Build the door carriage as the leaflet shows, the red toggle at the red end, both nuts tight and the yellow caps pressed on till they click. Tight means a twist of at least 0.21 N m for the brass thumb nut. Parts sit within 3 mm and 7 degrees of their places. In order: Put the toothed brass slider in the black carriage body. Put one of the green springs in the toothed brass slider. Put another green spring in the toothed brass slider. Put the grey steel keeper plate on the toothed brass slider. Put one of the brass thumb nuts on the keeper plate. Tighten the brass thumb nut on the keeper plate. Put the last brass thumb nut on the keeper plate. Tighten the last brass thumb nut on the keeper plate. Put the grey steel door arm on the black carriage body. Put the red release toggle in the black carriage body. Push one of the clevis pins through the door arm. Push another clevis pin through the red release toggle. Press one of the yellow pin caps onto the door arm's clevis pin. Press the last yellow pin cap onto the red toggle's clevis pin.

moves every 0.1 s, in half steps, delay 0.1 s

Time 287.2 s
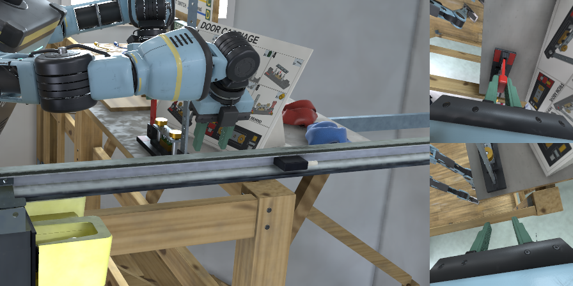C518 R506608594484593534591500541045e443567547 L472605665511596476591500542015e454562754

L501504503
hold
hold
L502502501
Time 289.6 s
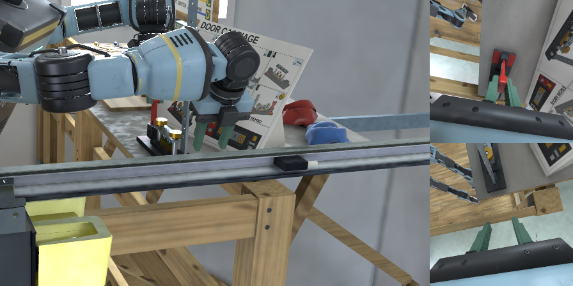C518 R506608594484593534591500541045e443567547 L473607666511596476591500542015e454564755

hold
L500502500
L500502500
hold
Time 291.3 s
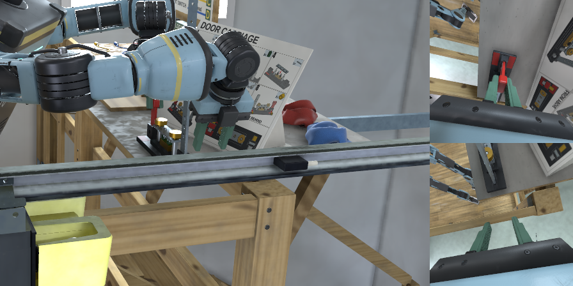C518 R506608594484593534591500541045e443567547 L473611666511596476591500542015e455566755

L500510500
L499508502
L499506502
L500504500
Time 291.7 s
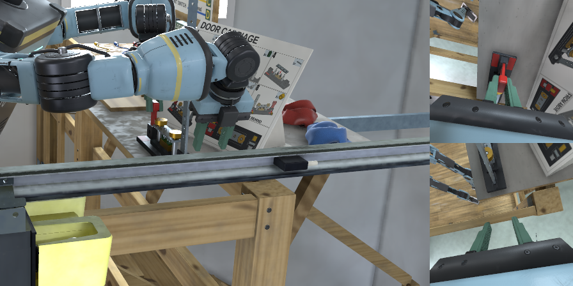C518 R506608594484593534591500541045e443567547 L473612666511596476591500542015e455567755

L498504499
L498504499
L500504500
L500506500
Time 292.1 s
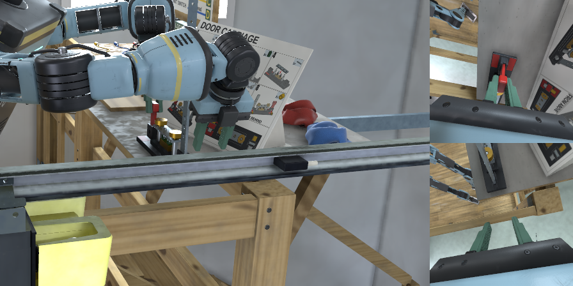C518 R506608594484593534591500541045e443567547 L473613666512596476591500542015e455567755

L500500500
hold
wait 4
L500500500500500500519
hold
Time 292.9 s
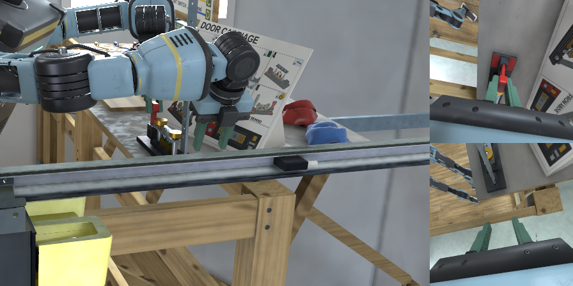C518 R506608594484593534591500541045e443567547 L473613666511596476591500542015e455567755

hold
hold
hold
hold
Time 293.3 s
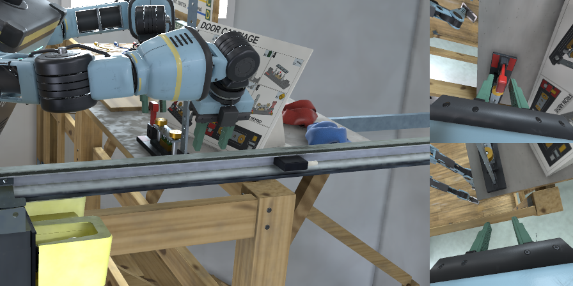C518 R506608594484593534591500541045e443567547 L473613666511596476591500542034e455567755

hold
hold
hold
L497484508
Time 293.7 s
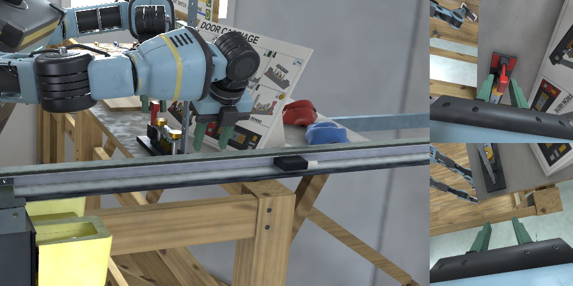C518 R506608594484593534591500541045e443567547 L473613666511596476591500542034e455567755

L494468517500498500500
L490458528500492500500
L488458540498486499500
L487472550498478499500
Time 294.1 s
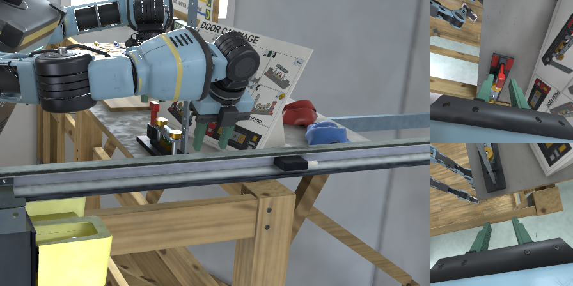C518 R506608594484593534591500541045e443567547 L471606670513596476589500545034e453565758

L485488554498472499500
L481498559498468499500
L481500561500466500500
L482502564500466500500e452496551
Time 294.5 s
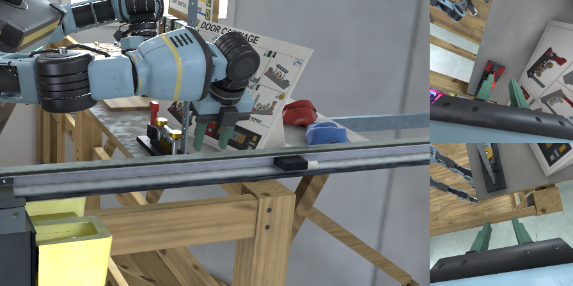C518 R506608594484593534591500541045e443567547 L467604684519596478575500566034e443564771

L486502565498466499496
L486504571500466500500
L487506578502466501500
L488508583501468503500
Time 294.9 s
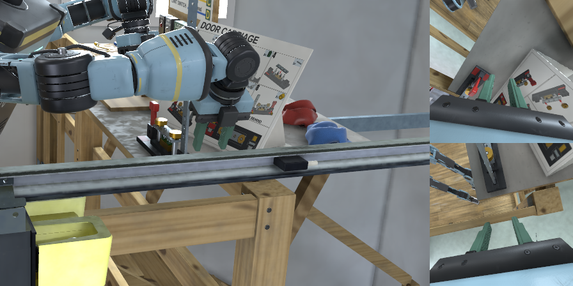C518 R506608594484593534591500541045e443567546 L464604697524596483559500581030e434564779

L489508585501468503500
L489510587501466503500
L487510586501466503500
L489510587501466503500
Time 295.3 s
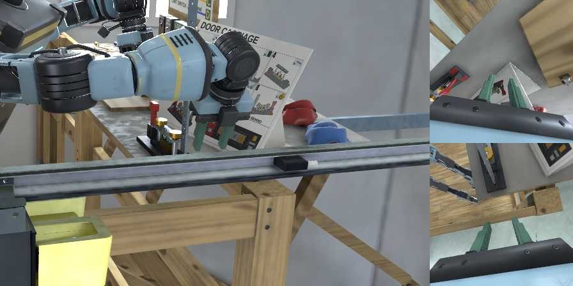C518 R506608594484593534591500541045e443567546 L461606718526596490534501594030e415570792

L491510586502466501500
L492510584502466501500
L492510582502466501500
L502510584501466498500
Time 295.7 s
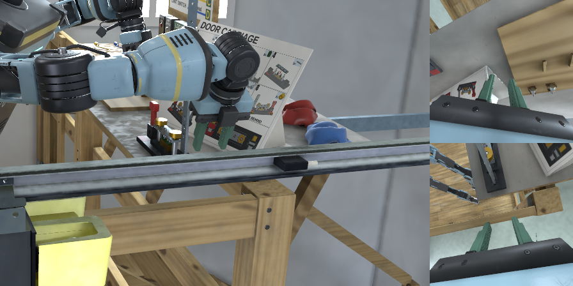C518 R506608594484593534591500541045e443567547 L459608734527596496512500599030e403574796

L514510581501468496500
L523512580502468494500
L530516578503468492500
L532516579503468491500
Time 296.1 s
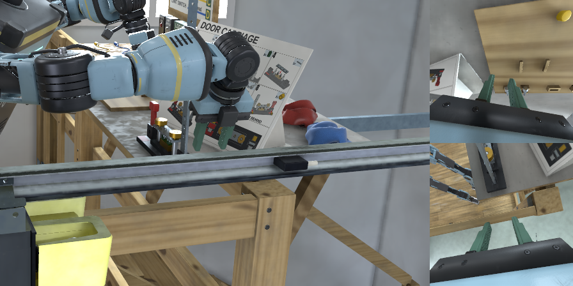C518 R506608594484593534591500541045e443567547 L464611754530595505485500599030e389577799

L534516580504468489500
L537518575501470490500
Re499500502 L538522568501474490500e496510501
L536532553503482492500
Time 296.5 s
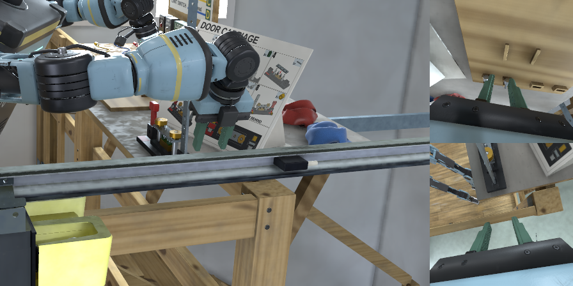C518 R506608594484593534591500541045e443567546 L471615770535593514464500593030e385579799

L534538537501488496500
L528538523
L523528514501498498500
L513516507
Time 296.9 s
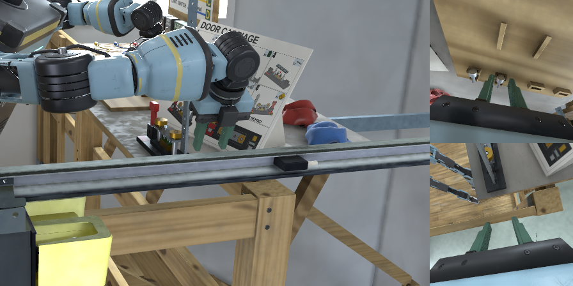C518 R506608594484593534591500541045e443567547 L477623776536592516458500591030e387579799

hold
hold
hold
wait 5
L500500500500500500493
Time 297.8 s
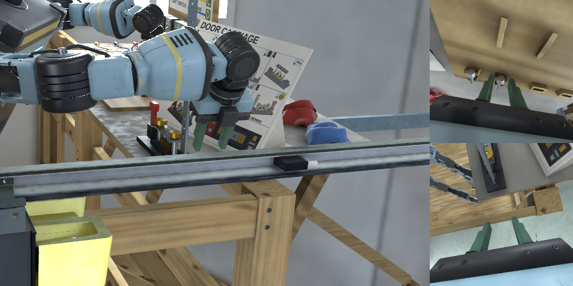C518 R506608594484593534591500541045e443567547 L478623776536592516458500591030e388579799

L503502499
L504502499
L503504499
L502504501
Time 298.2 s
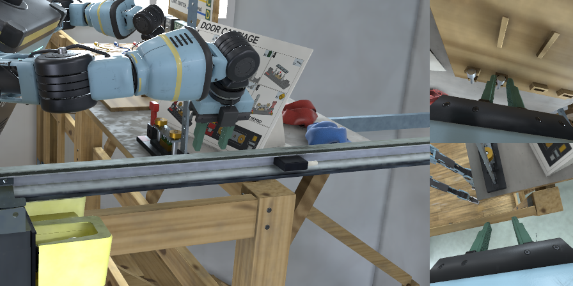C518 R506608594484593534591500541045e443567547 L478624776536592516458500591023e388579799

hold
L500502500
L500502500
L500502500
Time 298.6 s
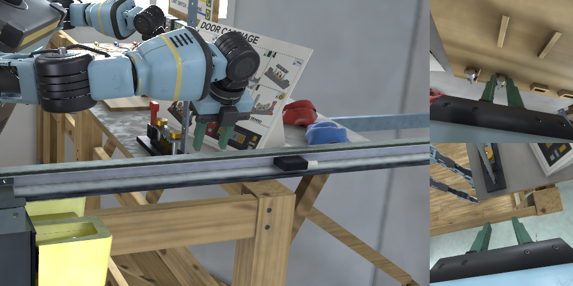C518 R506608594484593534591500541045e443567547 L478624776536592516458500591023e388579799

L500502500
L500504500
L500504500
hold
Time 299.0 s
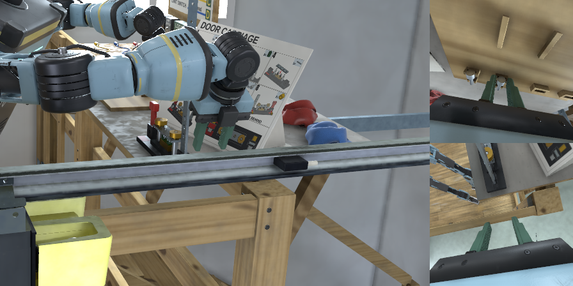C518 R506608594484593534591500541045e443567547 L478625776536592516458500591023e388579799

L500504500
hold
L500500500
hold
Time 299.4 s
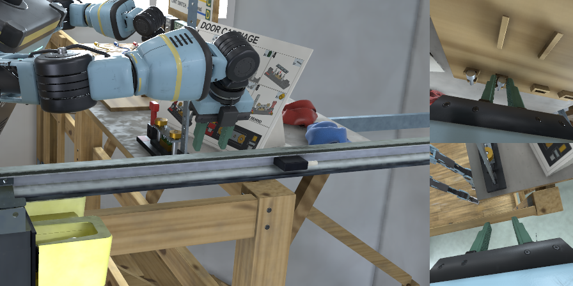C518 R506608594484593534591500541045e443567547 L478625776536592516458500591023e388579799

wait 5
L500500500500500500497
hold
hold
L500500500500500500497
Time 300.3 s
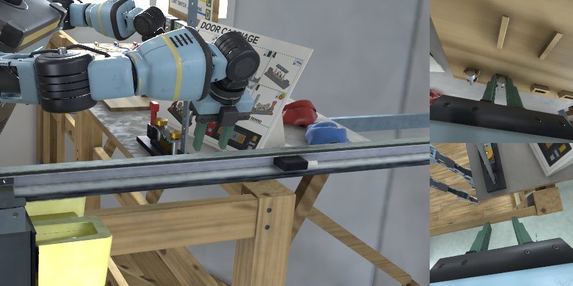C518 R506608594484593534591500541045e443567547 L478625776536592516458500591020e388579799

hold
L500500500500500500497
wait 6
L498500499
L496500499
L494500500
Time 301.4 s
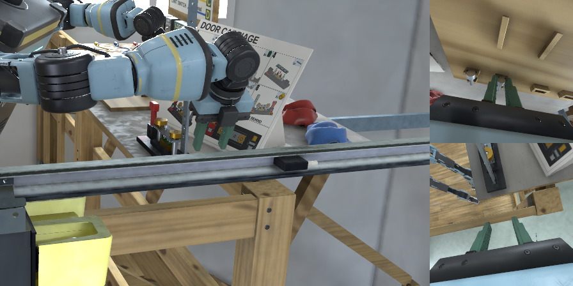C518 R506608594484593534591500541045e443567547 L478625776536592516458500591017e388579799

L494500498
L494500498
L494500498
hold
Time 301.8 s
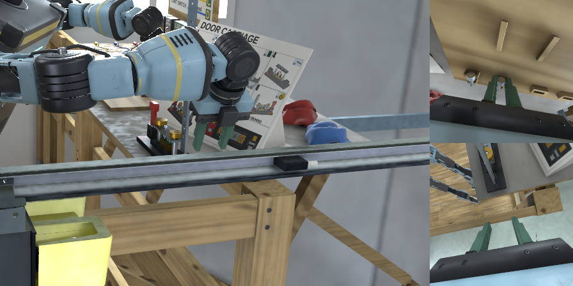C518 R506608594484593534591500541045e443567547 L477625776536592516458500591017e387579799

hold
hold
L500500500500500500504
hold
hold
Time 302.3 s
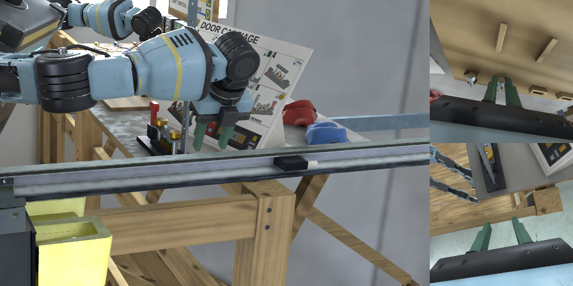C518 R506608594484593534591500541045e443567547 L477625776536592516458500591021e387579799

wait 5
L500502500
hold
L500504500
hold
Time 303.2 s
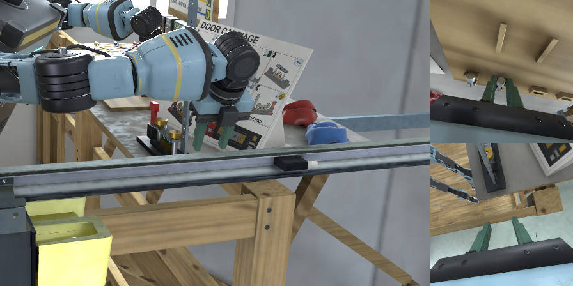C518 R506608594484593534591500541045e443567547 L477625776536592516458500591021e387579799

L500502500
L500502500
hold
L500502500
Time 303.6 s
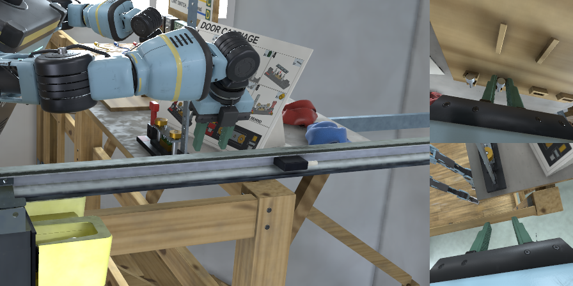C518 R506608594484593534591500541045e443567547 L477626776536592516458500591021e387579799

L500504500
hold
L500500500
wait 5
L500500500500500500479
hold
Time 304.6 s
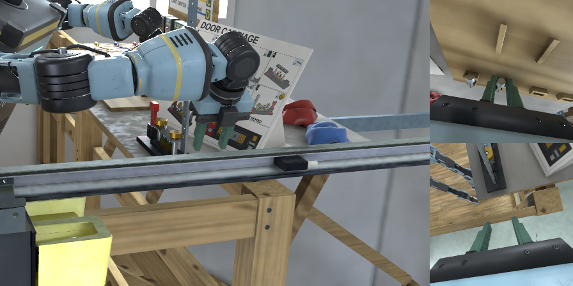C518 R506608594484593534591500541045e443567547 L477626776536592516458500591021e387579799

hold
hold
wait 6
L496484499
L492468493499500502500
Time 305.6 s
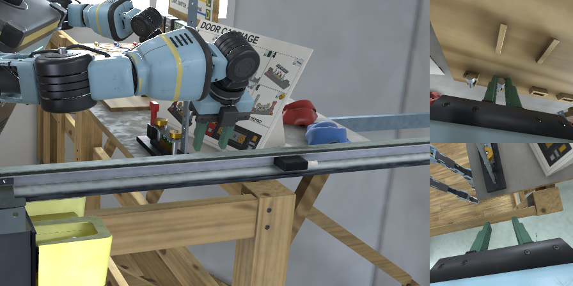C518 R506608594484593534591500541045e443567547 L477626776536592516458500591017e387579799

L480458478497502508500
L470462460495502513500
L455474440493502519500
L446486426490504524500
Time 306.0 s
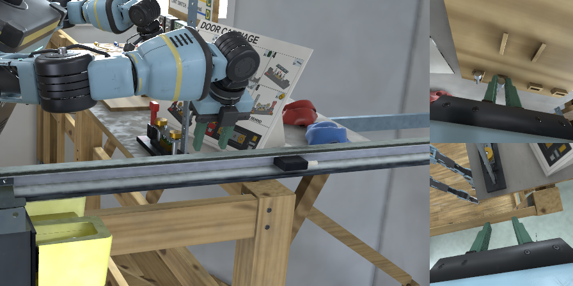C518 R506608594484593534591500541045e443567547 L472618769530594514459500591017e389578799

L440490422489504526500
L441492420489504526500
L442492416489504526500
L448494412491504525500
